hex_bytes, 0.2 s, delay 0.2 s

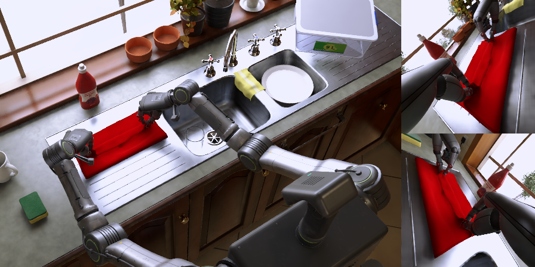R -150 1490 1138, -15 99 3, -97 -15 20, 0, tips 17 56 146, 19 73 149, 8 54 75, -12 51 66, -26 50 60. L -359 1489 991, 3 99 15, -20 16 -97, 0, tips 18 -55 146, 19 -73 149, 8 -54 74, -12 -51 67, -26 -50 61. Camera 1675, 3 81 59, 100 -4 0

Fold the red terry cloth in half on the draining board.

7AC859803800800800FFF8008008008008008008008008008008008008008008007BC7C4811800800800FFB800800800800800800800800800800800800800800800
